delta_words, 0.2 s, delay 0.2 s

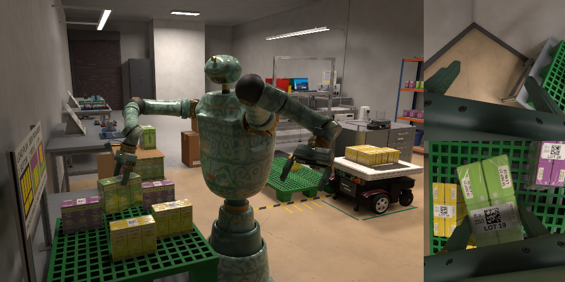R -385 447 1251, -25 94 -21, -64 0 77, 75. L 268 324 892, -51 66 -56, -74 0 67, 110. Base. Camera 838, 0 22 98, 100 0 0

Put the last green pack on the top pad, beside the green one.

R left 39 up 67 away 66 tipnear 1 ccw 17 tipleft 1 close 12 L right 1 away 1 tipaway 0 B500500500
